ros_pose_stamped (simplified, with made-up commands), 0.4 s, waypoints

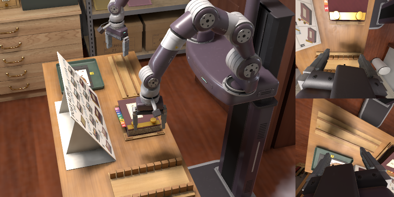R 397 -358 1004, 1 1 -100, -52 86 1, 94. L 428 196 1012, -1 0 -100, -97 23 1, 94. Base. Camera 842 1343 2129, -26 -73 -63, -95 32 2
right_pose: {position: {x: 0.3969, y: -0.3579, z: 1.0036}, orientation: {x: -0.268, y: 0.963, z: 0.005, w: 0.004}}
right_gripper: {position: 0.0940}
left_pose: {position: {x: 0.4278, y: 0.1963, z: 1.0123}, orientation: {x: 0.620, y: -0.784, z: -0.004, w: 0.004}}
left_gripper: {position: 0.0936}
base: {forward: 0.0000, left: 0.0000, turn_left: 0.000}

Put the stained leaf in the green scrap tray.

finished: true
